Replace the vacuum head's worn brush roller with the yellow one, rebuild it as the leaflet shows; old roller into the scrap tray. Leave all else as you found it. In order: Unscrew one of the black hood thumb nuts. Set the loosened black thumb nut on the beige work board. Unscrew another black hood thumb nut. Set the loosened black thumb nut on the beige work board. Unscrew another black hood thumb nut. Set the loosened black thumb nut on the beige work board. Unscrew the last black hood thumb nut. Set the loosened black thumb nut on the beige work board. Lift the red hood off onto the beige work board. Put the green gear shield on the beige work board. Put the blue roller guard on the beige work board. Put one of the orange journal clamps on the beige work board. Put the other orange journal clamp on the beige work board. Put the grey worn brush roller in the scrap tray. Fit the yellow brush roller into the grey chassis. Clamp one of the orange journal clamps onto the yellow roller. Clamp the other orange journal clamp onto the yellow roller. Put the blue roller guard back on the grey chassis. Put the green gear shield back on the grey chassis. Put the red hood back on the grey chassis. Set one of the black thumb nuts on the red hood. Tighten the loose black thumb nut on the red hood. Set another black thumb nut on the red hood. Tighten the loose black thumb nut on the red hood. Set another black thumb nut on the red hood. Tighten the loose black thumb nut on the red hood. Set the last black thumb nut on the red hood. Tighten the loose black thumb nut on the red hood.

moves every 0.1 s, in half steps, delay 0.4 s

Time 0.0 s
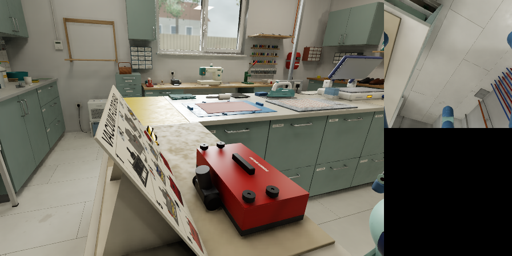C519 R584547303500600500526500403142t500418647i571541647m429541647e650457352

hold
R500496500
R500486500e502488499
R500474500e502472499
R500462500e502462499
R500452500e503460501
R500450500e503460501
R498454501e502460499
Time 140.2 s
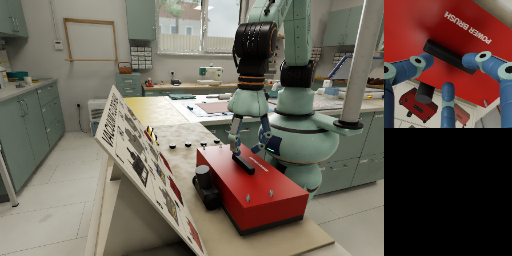C519 R532551370500600500530500405041t500472646i524514646m476514646e573437427

Rt500488502i500500501
Rt500488502
Rt500488501
Rt500488500
Rt500488500
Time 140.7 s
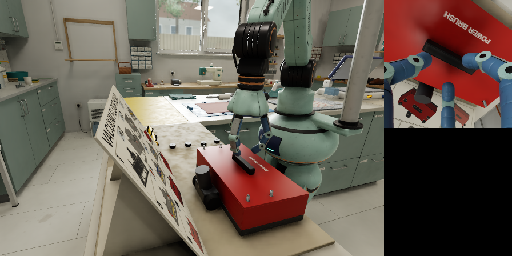C519 R532551370500600500530500404046t500464647i525514646m476514646e573437427

Rt500488499
Rt500488499
Rt500488498
Rt500491499
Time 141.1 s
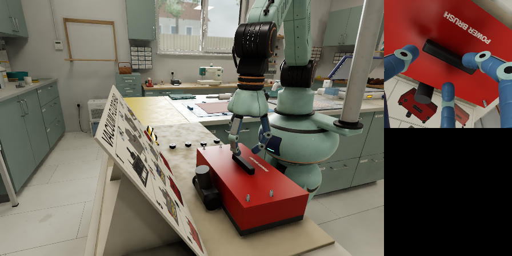C519 R532551370500600500530500404057t500447648i525514647m476514646e573437427

Rt500493499
hold
R499502498
R499516498t500499500
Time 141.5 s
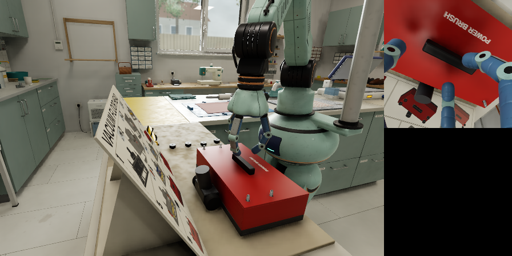C519 R532551370500600500530500404066t500434647i525514647m476514646e573437427

R499530498
R499538498498502501500
R499536498
R499528498500500500500
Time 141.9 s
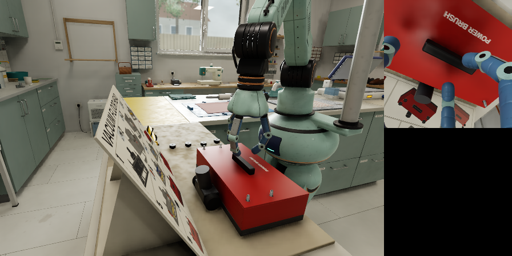C519 R532553369500600500530500404068t500431646i525514647m476514646e573438426

R502518499
R502508499
R500502500
hold
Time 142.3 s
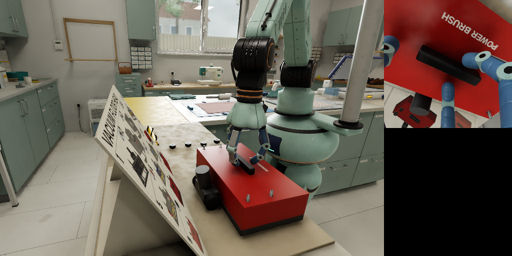C519 R532559369500600500529500404069t500430646i525514647m476514646e571441424

Ri500500499
Rt500514500i495497499m504498500
Ri495497500
Rt500512500m504498500
Rt500507500i496498500m504498500
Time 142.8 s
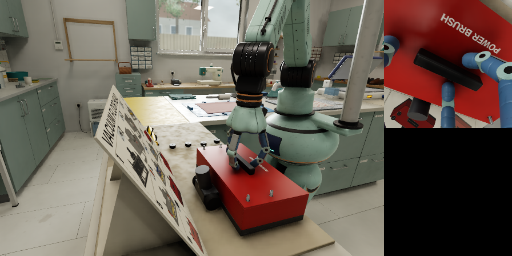C519 R532560369500600500529500404068t500430646i524514647m476514646e570441423

Rt500506500i496498500m503498500
Rt500505500i496498500m504497500
Rt500505500i496498500m504497500
Rt500505500i496497500m504498500
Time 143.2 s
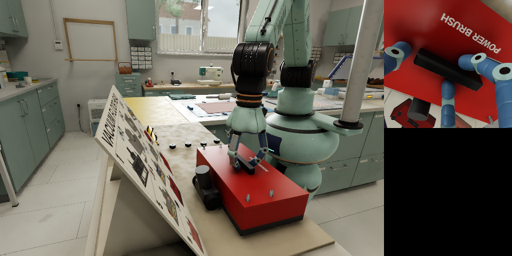C519 R532560369500600500529500404051t500446647i519511647m480512646e570441423

Rt500501500i500500499m504498500
Rm504498500
Rm504497500
Rt500508499i491495496m508495496
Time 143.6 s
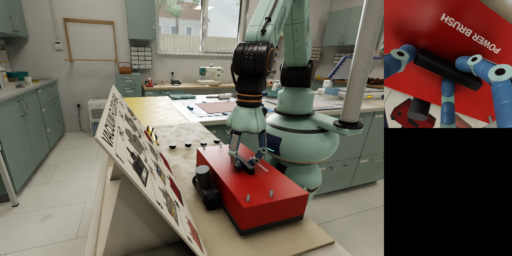C519 R532560369500600500529500404041t500451647i516509647m484509646e570441423

Rt500527494i471484481m526485480
R502496499t500542485i459477462m539478460
R502486499t500545481i457476454m542478453
R501464497i458479456m541480455
R501446497t500542482
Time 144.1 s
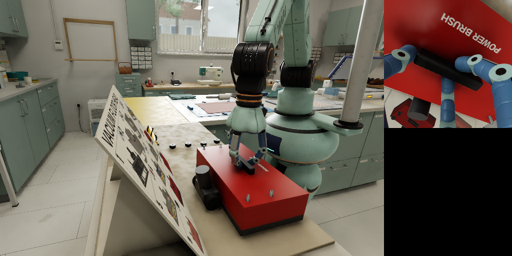C519 R532561369500600500529500404033t500455646i514507645m488505645e570442423

R502436495t500539483i458482457m542482455
R501436493t500534485i457483456
R501434493i459483457m541484456
R501438497t500518491i463485463m536488465
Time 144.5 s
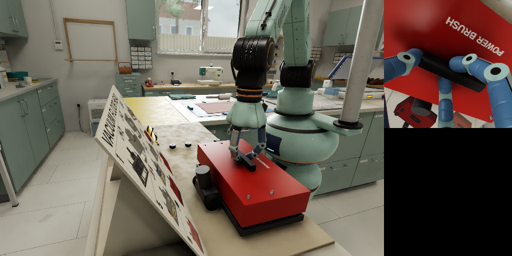C519 R532553370500600501529501404024t500465644i513502644m488501644e572439426

R500464500i462485462m538487464
Rt500489508i504509507m496512509
Rt500499506i501508506m499511507
Rt500468507i499507504m500510505
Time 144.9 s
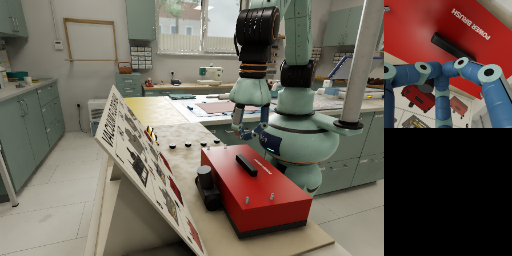C519 R532540369500600500529500404005t500483639i505495640m497492639e576434430

Rt500459501i496501501
Rt500476499
Rt500507498i496498499m502501500
Rt500503499
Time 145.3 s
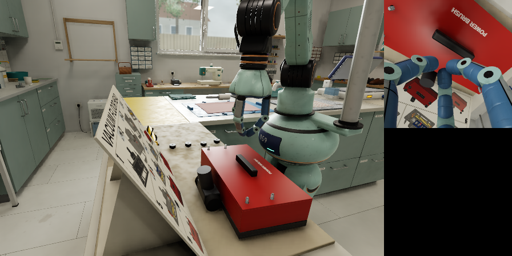C519 R532540369500600500529500404012t500473648i508504647m495501646e576434430

Rt500502500
Rt500505499
Rt500505499
Rt500505499
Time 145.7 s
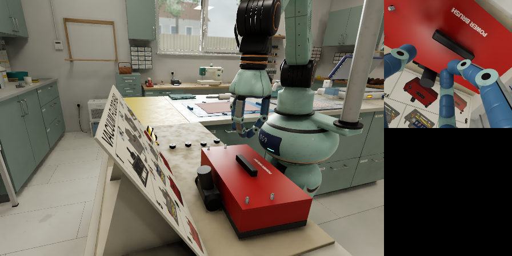C519 R532540369500600500529500404025t500453647i507504648m494502647e576434430

Rt500504500
hold
Rt500504500
Rt500504500
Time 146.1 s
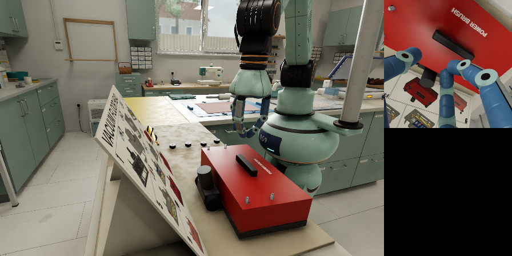C519 R532540369500600500529500404022t500457646i507504648m494502647e576434430

Rt500504500
Rt500504500
Rt500504500
Rt500504500
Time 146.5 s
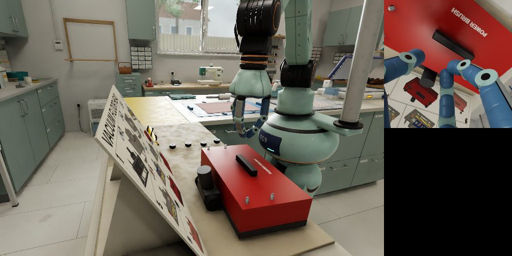C519 R532540369500600500529500404019t500462646i507504648m494502647e576434430

Rt500504500
Rt500504500
Rt500504500
Rt500504500
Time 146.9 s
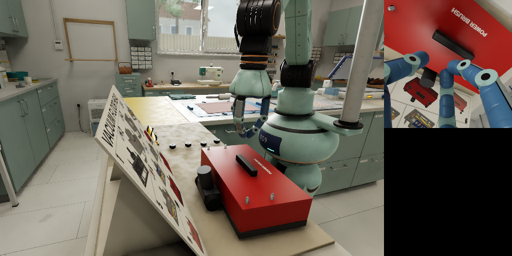C519 R532540369500600500529500404015t500468646i507504648m494502647e576434430

Rt500504500
Rt500504500
Rt500504500
Rt500504500
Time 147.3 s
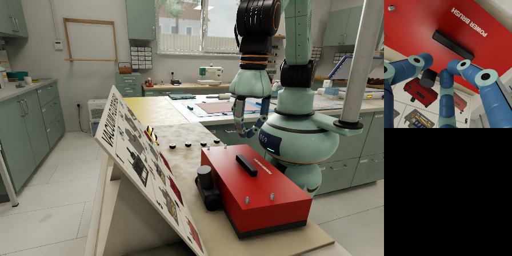C519 R532540369500600500529500404012t500473646i507504648m494502647e576434430

Rt500504500
Rt500504500
Rt500504500
Rt500504500
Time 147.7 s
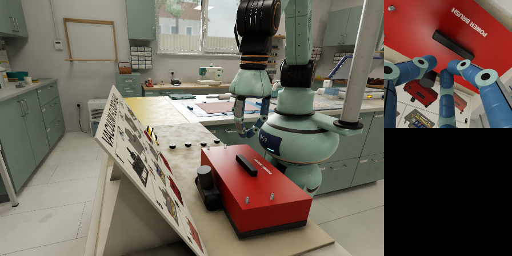C519 R532540369500600500529500404009t500477646i507504648m494502647e576434430

Rt500504500
Rt500504500
Rt500504500
Rt500489501i511507500m489508500
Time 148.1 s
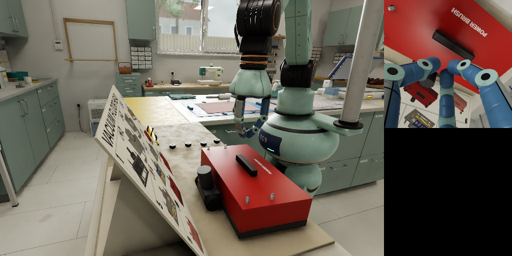C519 R532540369500600500529500404005t500483646i507504648m494502647e576434430

Rt500474502
Rt500465504i512507499m489508499
Rt500464501i512506499m488508500
Rt500471498
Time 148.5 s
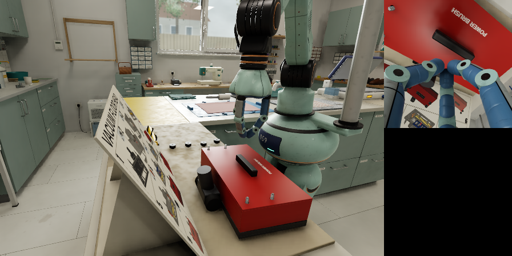C519 R532540369500600500529500404014t500480647i510506648m490505647e576434430

hold
hold
Rt500498499
hold
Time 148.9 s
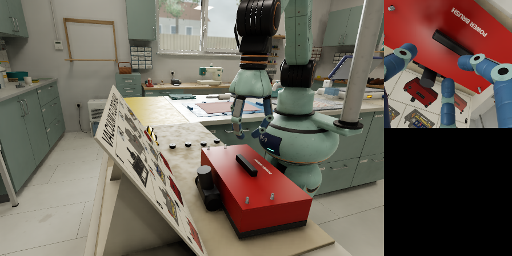C519 R532540369500600500529500404062t500437648i523513647m477514647e576434430

hold
R500504500
R503524497500504500500
R508546494500508500500
R509558492500510500500
R508556494500508500500
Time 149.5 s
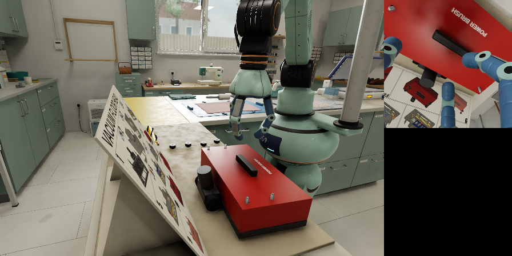C519 R532540369500600500529500404067t500433647i525514647m476514647e576434430

R505548498
R500540500
R500534500
R500526500
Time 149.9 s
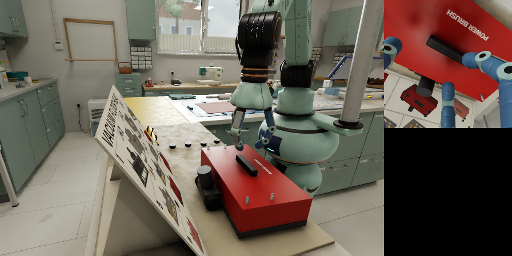C519 R534551367500600500523500403067t500433647i525514647m476514647e574438426

R501520502
R501514502
R500506500
hold
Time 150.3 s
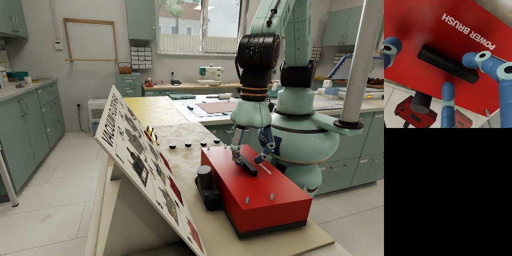C519 R534558367500600500523500403067t500433647i525514647m476514647e572441423

hold
Rt500512500i495497500m505497500
hold
Rt500510500i495497500m505497500
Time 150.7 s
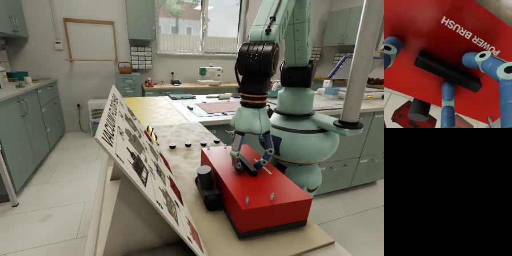C519 R534560367500600500523500403067t500433647i525514647m476514647e571441423

Rt500506500i495497500m505497500
R500496500t500505500i495497500m505497500
R498492501t500505500i495497500m505497500
R498488501t500505500i495497500m505497500
R500484500t500505500i495497500m506497500
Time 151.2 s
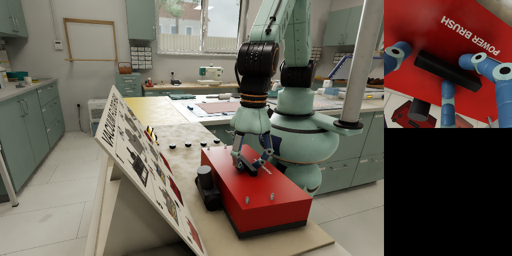C519 R534560367500600500523500403049t500446647i519511647m481511647e571441423

R500482500t500505500i498500499m501499499
R500482500t500505500m500500499
R500490500t500505500
Rt500505500
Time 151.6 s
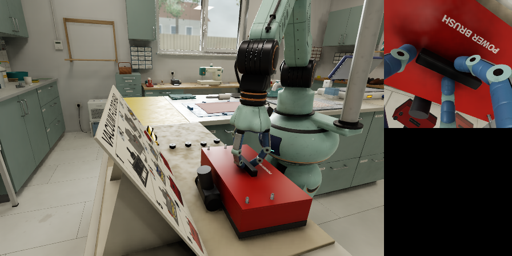C519 R534558367500600500523500403039t500452647i515508647m485508648e572440424

R500500500t500505500
Rt500506500
Rt500506500
Rt500506499
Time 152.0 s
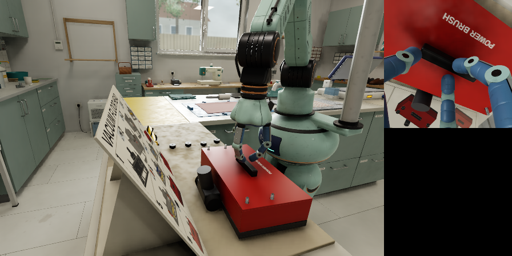C519 R534555367500600500523500403032t500459647i513508646m487508647e573439424

Rt500506500
Rt500505500
Rt500505500
Rt500505500
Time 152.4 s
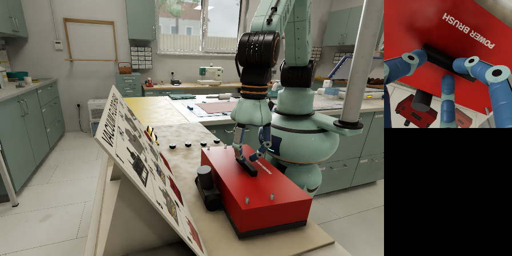C519 R534555367500600500523500403028t500465647i513508646m487508647e573439424

Rt500505500
Rt500505500
Rt500505500
Rt500505500
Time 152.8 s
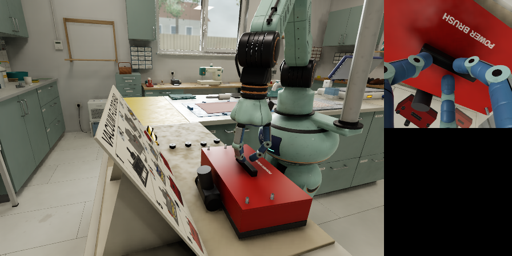C519 R534555367500600500523500403023t500473647i513508646m486508647e573439424

Rt500488500i511506500m489506500
Rt500475502
Rt500470503
Rt500469500
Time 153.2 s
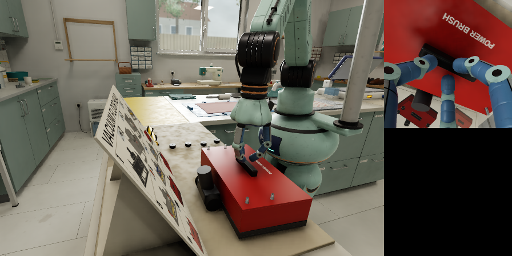C519 R534555367500600500523500403020t500478647i513508646m487508647e573439424

Rt500477498
hold
Ri501500500
hold
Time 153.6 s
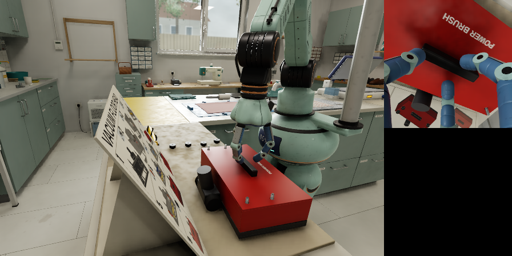C519 R534555367500600500523500403056t500447649i523514646m476514647e573439424

hold
hold
R502514499500502500500
R502526499
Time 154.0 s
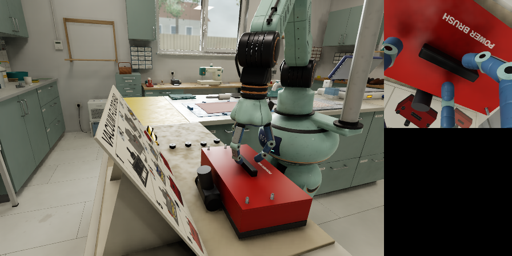C519 R534555367500600500523500403066t500433647i525514646m476514647e573439424

R502526499
R501518502
R500508500
hold
Rm499501500
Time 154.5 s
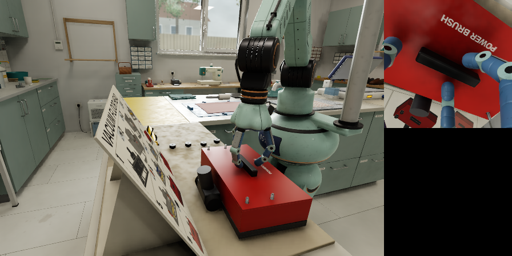C519 R534560367500600500522500402066t500433647i525514646m476514647e572441423

hold
Rt500511499i496498500m504498500
Rt500512499
Rt500510500i496498500
Rt500507500i496498500m504498500
Rt500506500i496498500m504498500
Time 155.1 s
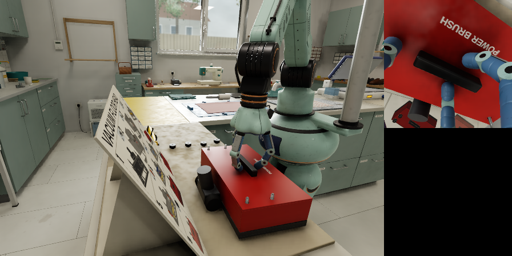C519 R534560367500600500522500402064t500436647i524514646m476514646e571441422

Rt500505500i496498500m504498500
Rt500505500i496498500m504498500
Rt500505500i496498500m504498500
Rt500505500i496498500m504498500
